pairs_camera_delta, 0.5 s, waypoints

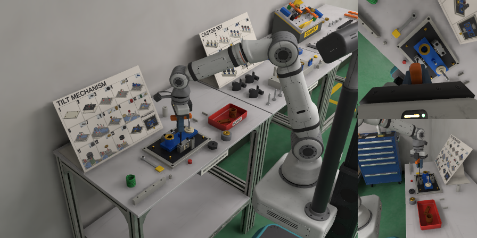R 4 31 1613, 0 82 57, -22 -55 80, 17. Camera 1081, 0 -82 -57

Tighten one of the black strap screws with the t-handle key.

position x=+2 y=-1 z=-3 rotation rx=+0.3 ry=-41.7 rz=-28.8 grip=-17
